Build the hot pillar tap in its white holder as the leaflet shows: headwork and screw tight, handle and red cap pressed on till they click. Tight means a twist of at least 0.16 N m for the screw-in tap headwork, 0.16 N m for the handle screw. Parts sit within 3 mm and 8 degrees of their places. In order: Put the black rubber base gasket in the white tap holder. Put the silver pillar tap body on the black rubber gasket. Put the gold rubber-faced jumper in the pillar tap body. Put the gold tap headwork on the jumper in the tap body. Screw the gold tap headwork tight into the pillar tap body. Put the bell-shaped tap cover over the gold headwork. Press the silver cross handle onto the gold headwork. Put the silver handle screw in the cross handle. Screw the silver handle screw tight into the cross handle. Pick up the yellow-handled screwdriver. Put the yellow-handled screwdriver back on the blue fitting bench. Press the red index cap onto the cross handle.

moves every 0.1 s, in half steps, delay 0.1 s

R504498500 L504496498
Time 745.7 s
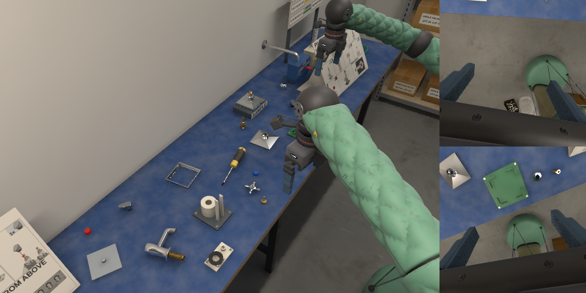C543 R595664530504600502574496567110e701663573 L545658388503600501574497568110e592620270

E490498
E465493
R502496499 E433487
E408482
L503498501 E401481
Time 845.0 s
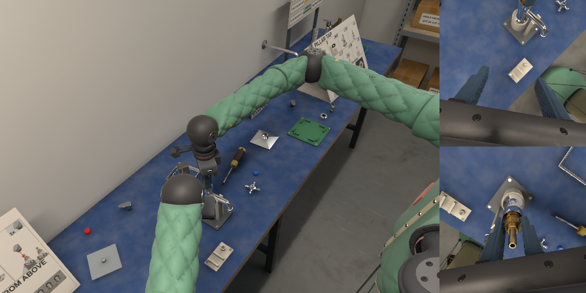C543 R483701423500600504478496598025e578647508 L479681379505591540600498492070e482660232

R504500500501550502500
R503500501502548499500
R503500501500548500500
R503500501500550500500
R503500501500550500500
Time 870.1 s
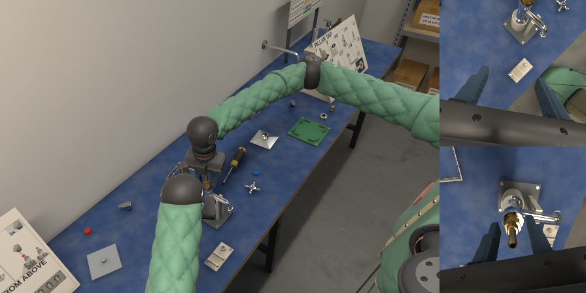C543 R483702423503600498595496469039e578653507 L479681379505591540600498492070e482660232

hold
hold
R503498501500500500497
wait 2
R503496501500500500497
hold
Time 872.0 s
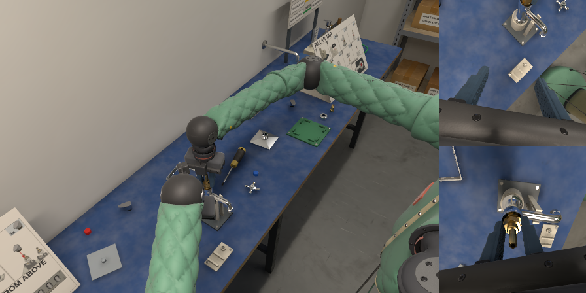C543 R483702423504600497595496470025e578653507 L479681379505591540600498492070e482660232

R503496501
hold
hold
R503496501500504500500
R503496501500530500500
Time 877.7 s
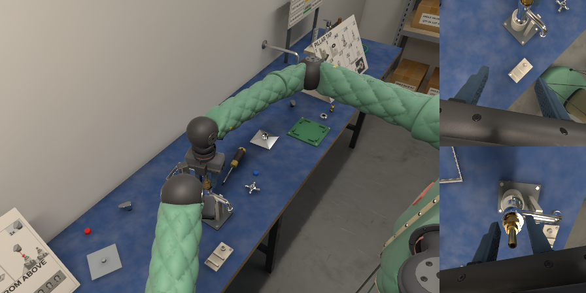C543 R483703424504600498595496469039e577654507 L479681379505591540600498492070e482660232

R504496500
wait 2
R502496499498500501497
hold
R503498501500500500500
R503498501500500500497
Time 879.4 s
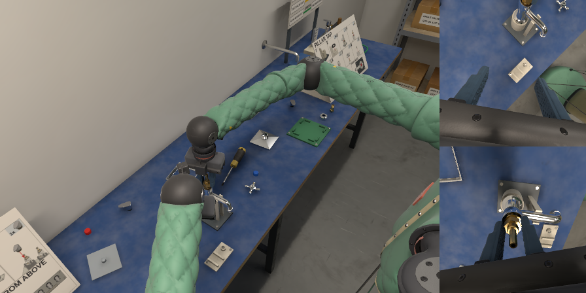C543 R483702423504600497595495469025e578654507 L479681379505591540600498492070e482660232

hold
hold
hold
R503498501500500500497
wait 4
R504498500500510500500
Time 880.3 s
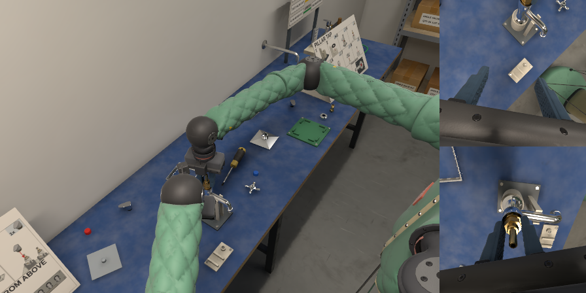C543 R483702423504600498595495469025e577654507 L479681379505591540600498492070e482660232

R504498500500540500500
R504496500500566500500
R503496501500580500500
R503496501500582500500
R503496501500582500500
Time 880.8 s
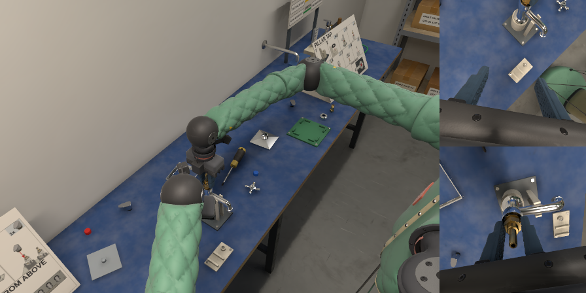C543 R483702423503600496575495434025e578655507 L479681379505591540600498492070e482660232

R503496501500582500500
R504496500500580500500
R504496500500582500500
R504496498500582500500
R502496499500582500500
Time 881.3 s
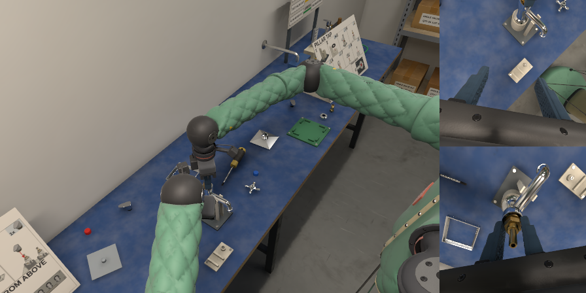C543 R483703423499600495510495401025e578657507 L479681379505591540600498492070e482660232

R503496501500582500500
R504496500500580500500
R504496500500582500500
R503496501500582500500
R503496501500582500500
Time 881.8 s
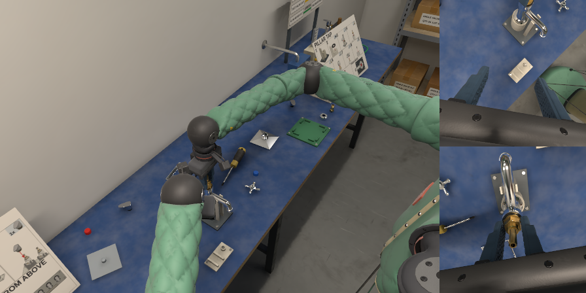C543 R484703423496600497439495421025e578659507 L479681379505591540600498492070e482660232

R503496501500582500500
R504496498500580500500
R504496498500582500500
R504498498500582500500
R503498501500582500500
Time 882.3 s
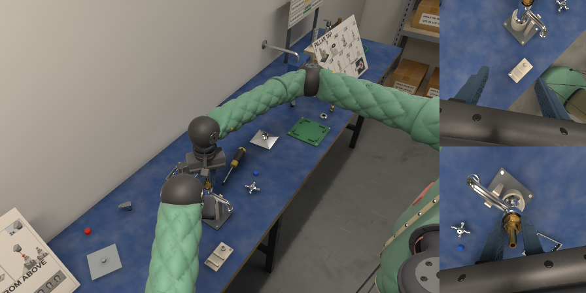C543 R483703423495600500402495483025e578661507 L479681379505591540600498492070e482660232

R503498501499574498500
R504496500499542498500
R504496500500514500500
hold
hold
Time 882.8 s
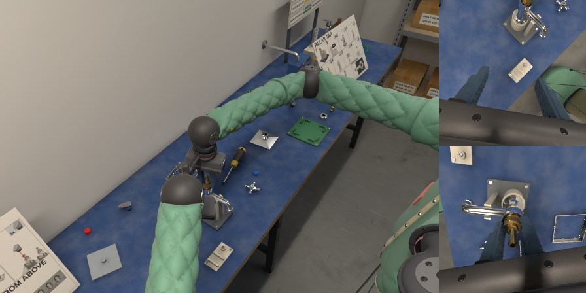C543 R483703423495600502405495531025e578663507 L479681379505591540600498492070e482660232

R503496501500500500514
hold
hold
hold
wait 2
R504498500500488500500
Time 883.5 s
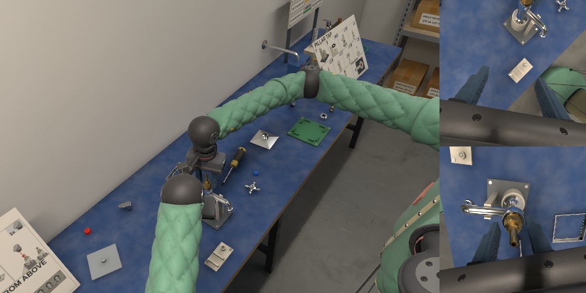C543 R483702423496600502405495531039e578663507 L479681379505591540600498492070e482660232

R504498500500454500500
R502496499500422500500
R500496500501410502500
R502498499501406502500
R503498501500406500500
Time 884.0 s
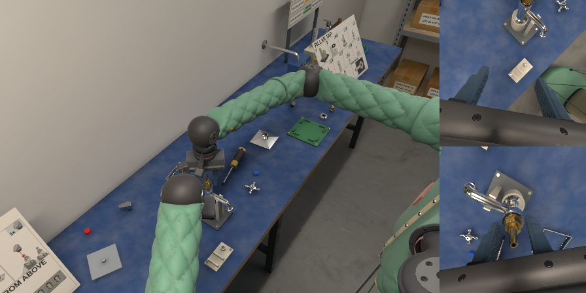C543 R483702423495600500400495493039e578661507 L479681379505591540600498492070e482660232

R503496501500404500500
R503496501500406500500
R504496500500406500500
R504496500500406500500
R503498501500406500500
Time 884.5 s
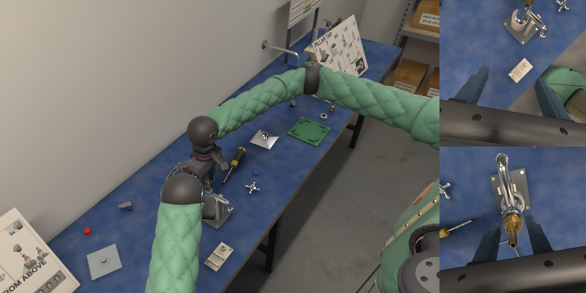C543 R483703423497600496448495415039e578659507 L479681379505591540600498492070e482660232

R503498501500406500500
R503498501498404501500
R503496501498404501500
R503496501500408500500
R502496499500406500500
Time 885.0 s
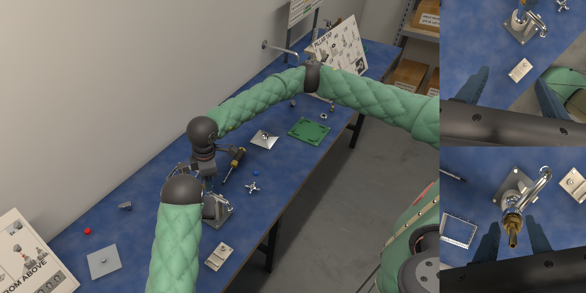C543 R483703423501600495531495405039e578657507 L479681379505591540600498492070e482660232

R502496499500404500500
R503496501501406502500
R505498502501412502500
R505498502500444500500
R503496501
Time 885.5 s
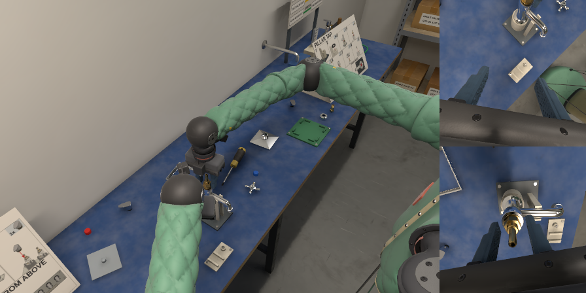C543 R483703423504600498592496460039e577655507 L479681379505591540600498492070e482660232

hold
hold
hold
R503498501500500500497
hold
hold
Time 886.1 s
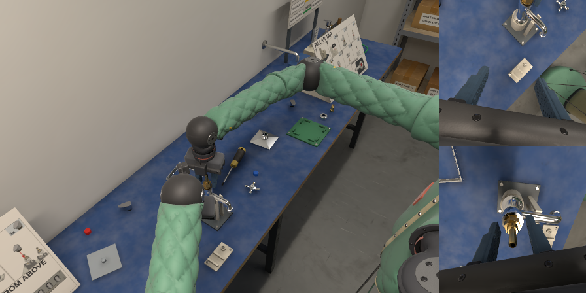C543 R483703423504600498595495469039e577655507 L479681379505591540600498492070e482660232

R504496498500500500497
hold
R503496501500500500497
hold
R503498501500500500497
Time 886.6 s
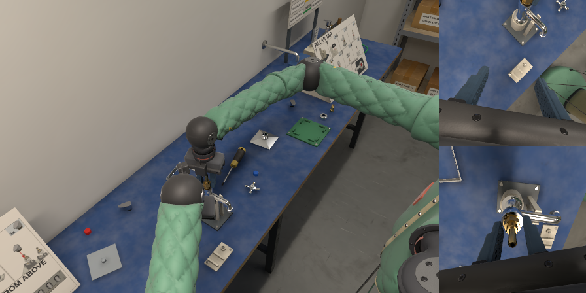C543 R483703423505600498595495469030e577655507 L479681379505591540600498492070e482660232

hold
R504496498499500503497
hold
R503496501500500500497
hold
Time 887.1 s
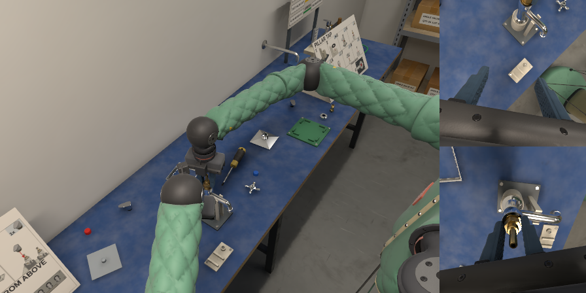C543 R483703423504600498595496469025e577655507 L479681379505591540600498492070e482660232

hold
hold
R504496500500500500497
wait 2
R503496501500518500500
R503496501500550500500
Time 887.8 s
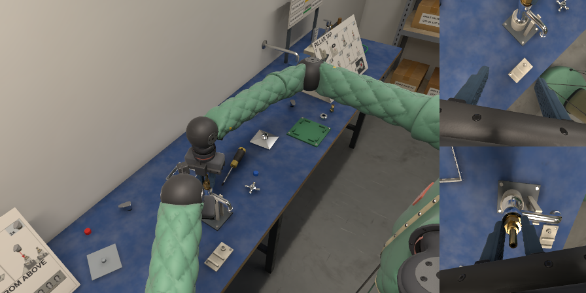C543 R483703423504600498595495468025e577655507 L479681379505591540600498492070e482660232

R503496501500574500500
R503496501500580500500
R503496501500580500500
R504496498500582500500
R504496498500582500500
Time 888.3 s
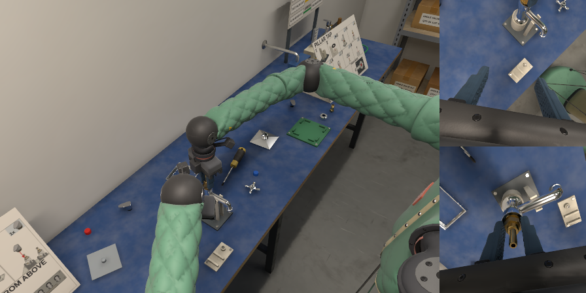C543 R483703423502600495554495416025e577656507 L479681379505591540600498492070e482660232

R504496500500582500500
R504496500500582500500
R503496501500582500500
R503496501500582500500
R503496501500582500500
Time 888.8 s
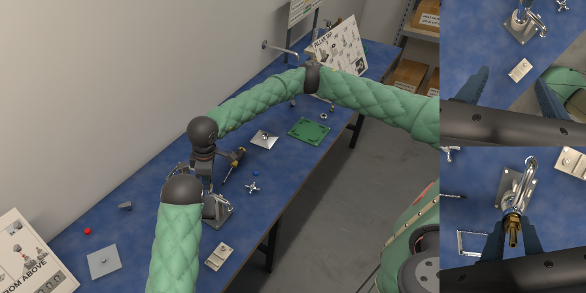C543 R483703423499600495484495401025e578658507 L479681379505591540600498492070e482660232

R503496501500584500500
R502496499500582500500
R502496499500582500500
R504496498500582500500
R504496500500582500500
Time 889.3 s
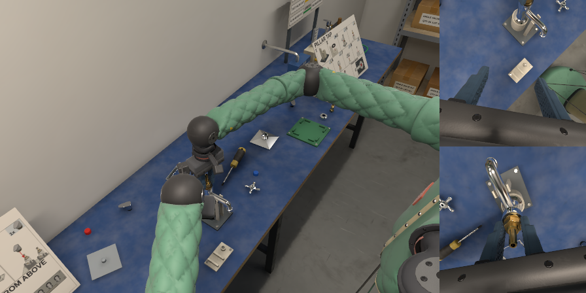C543 R483703423496600497421495439025e578660507 L479681379505591540600498492070e482660232

R503496501500582500500
R503496501500582500500
R503496501500584500500
R503496501500582500500
R504496500500564500500
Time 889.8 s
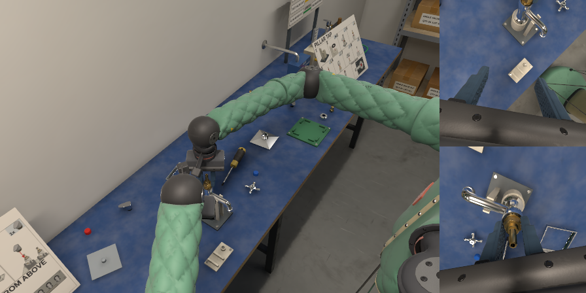C543 R483703423495600501401495510025e578663507 L479681379505591540600498492070e482660232

R504496498500530500500
R504496498500508500500
hold
R503496501
R503496501500500500514
hold
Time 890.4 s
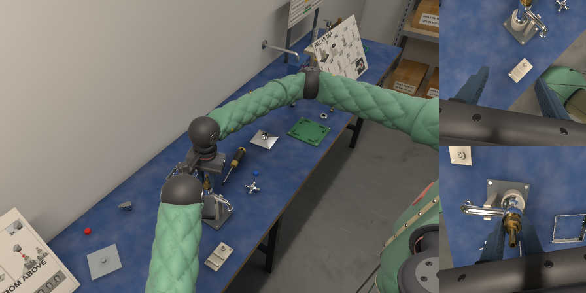C543 R483703423495600502405495531025e578664507 L479681379505591540600498492070e482660232

hold
hold
hold
hold
R504498500500480500500
R504498500500442500500
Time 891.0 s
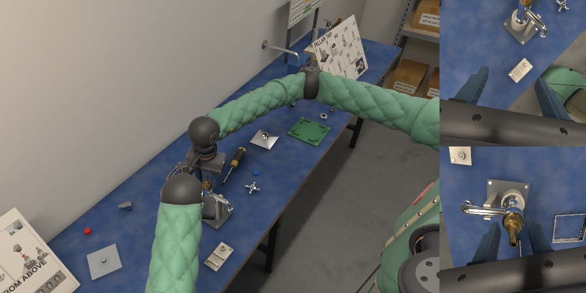C543 R483703423495600502405495530039e578664506 L479681379505591540600498492070e482660232

R502496499500416500500
R502496499500406500500
R503498501501406502500
R503498501501404502500
R503496501500406500500
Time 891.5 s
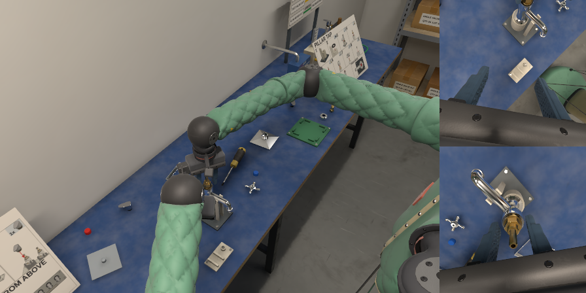C543 R483703423495600498411495455039e578662507 L479681379505591540600498492070e482660232

R503496501500404500500
R503498501500406500500
R504498500500406500500
R504496500500406500500
R503496501500406500500
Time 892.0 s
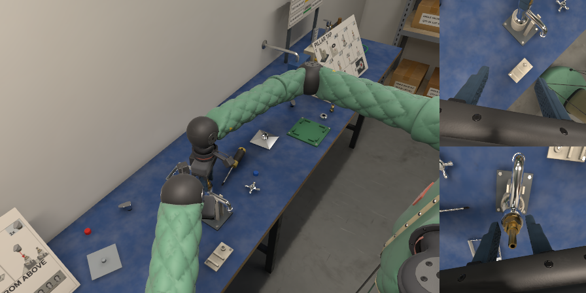C543 R484703423498600495476495403039e578659507 L479681379505591540600498492070e482660232

R503496501500406500500
R503496501498406501500
R503496501498404501500
R503498501500406500500
R503498501500406500500
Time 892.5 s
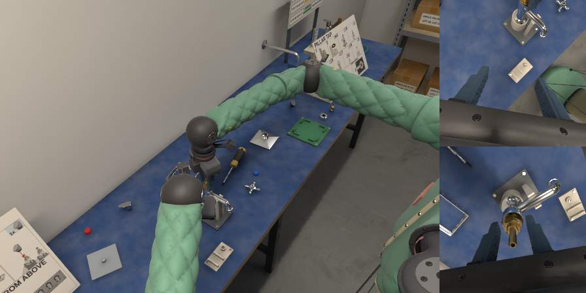C543 R483703423502600495558495419039e578657507 L479681379505591540600498492070e482660232

R503496501500404500500
R504496500500420500500
R504496500500456500500
hold
hold
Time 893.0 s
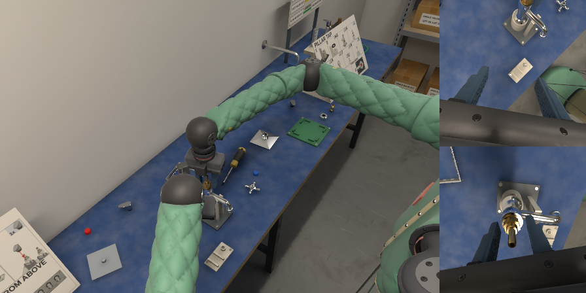C543 R483703423505600498595495469039e577655507 L479681379505591540600498492070e482660232

hold
hold
R502498499501500502497
hold
R504496500500500500497
hold
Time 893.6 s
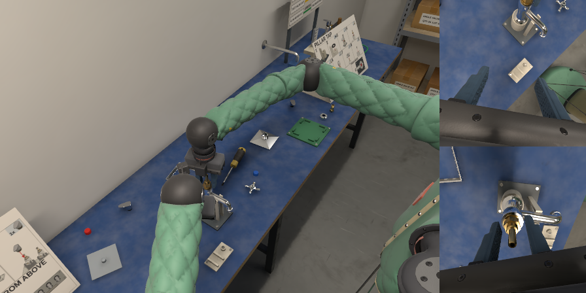C543 R483703423504600498595495469033e577655507 L479681379505591540600498492070e482660232

R503496501500500500497
hold
R503498501500500500497
hold
R503498501500500500497
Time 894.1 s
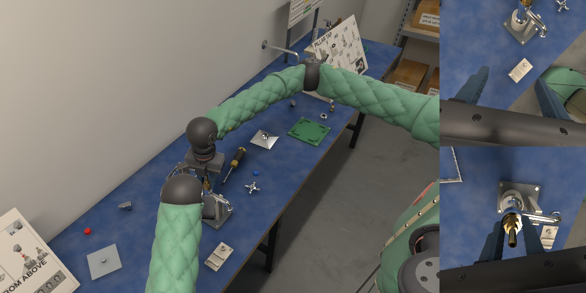C543 R483703424505600498595495469027e577655507 L479681379505591540600498492070e482660232

hold
R504496498498500501497
hold
hold
hold
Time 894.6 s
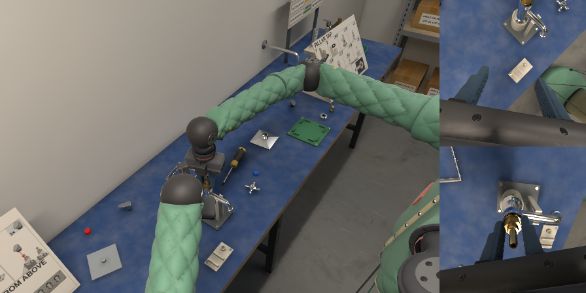C543 R483703423504600498595495469025e577655507 L479681379505591540600498492070e482660232

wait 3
R503496501500512500500
R503496501500544500500
R503496501500570500500
R503496501500580500500
R503496501500582500500
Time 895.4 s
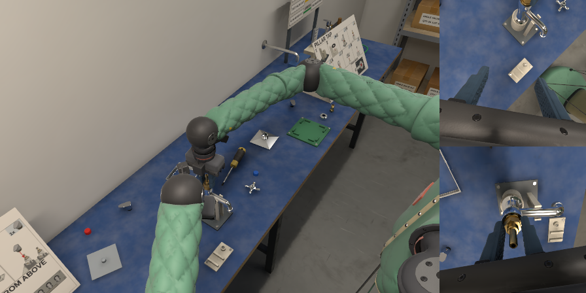C543 R483703423504600496583495444025e577656507 L479681379505591540600498492070e482660232

R504496500500582500500
R504496498500580500500
R504496498500582500500
R503496501500582500500
R503496501500582500500
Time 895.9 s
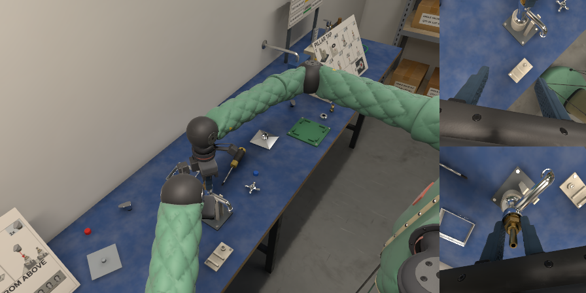C543 R483703423500600495523495403025e578658507 L479681379505591540600498492070e482660232

R503496501500580500500
R503496501500580500500
R503496501500582500500
R503496501500582500500
R502496499500582500500
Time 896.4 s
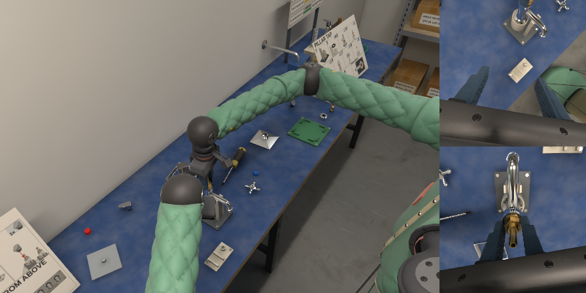C543 R483703423497600496451495413025e578660507 L479681379505591540600498492070e482660232

R504496498500580500500
R504496500500582500500
R503498501500582500500
R503498501500582500500
R503498501500580500500
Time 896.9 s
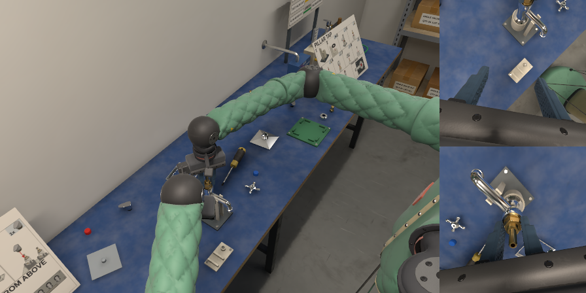C543 R483703423495600498407495463025e578663507 L479681379505591540600498492070e482660232

R503498501500582500497
R504498500500570500500
R504498500500538500500
R504498500500512500500
hold
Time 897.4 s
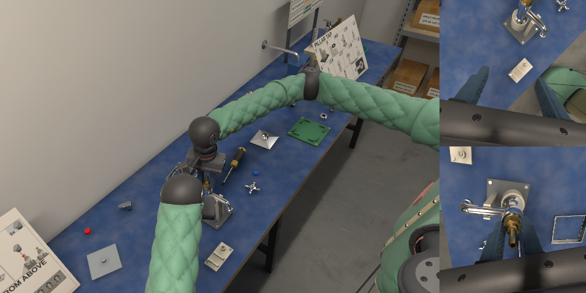C543 R483703423495600502405495530025e578665507 L479681379505591540600498492070e482660232

hold
hold
hold
R503498501500500500514
hold
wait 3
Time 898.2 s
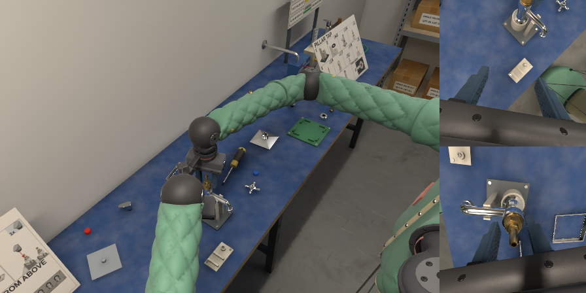C543 R483703423495600502405495531039e578665507 L479681379505591540600498492070e482660232

hold
R504496498500486500500
R504496498500450500500
R503496501500420500500
R503496501500406500500
R503496501500406500500
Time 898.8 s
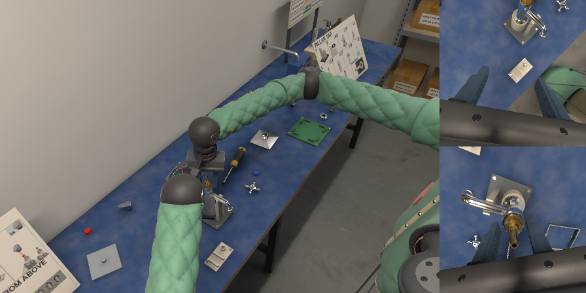C543 R483703423495600500400495500039e578664507 L479681379505591540600498492070e482660232

R503496501501406502500
R503496501499406503500
R504496500500406500500
R504498500500404500500
R502498499500406500500
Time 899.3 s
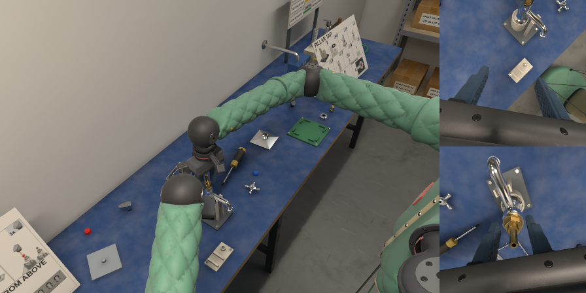C543 R483703423496600496429494430039e578661507 L479681379505591540600498492070e482660232

R502496499500406500500
R503496501500406500500
R503496501500404500500
R503498501500408500500
R504496500498406501500
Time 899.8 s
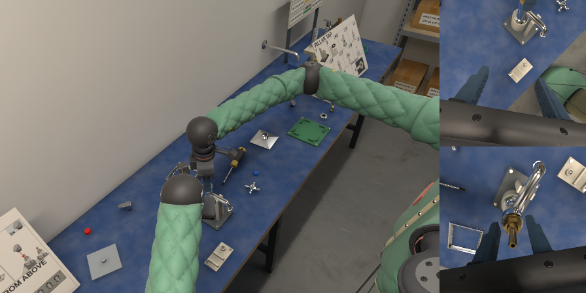C543 R483703423501600495515495401039e578658507 L479681379505591540600498492070e482660232

R504496500498406501500
R504496503500404500500
R503498501501406502500
R503498501500414500500
R504498500500448500500
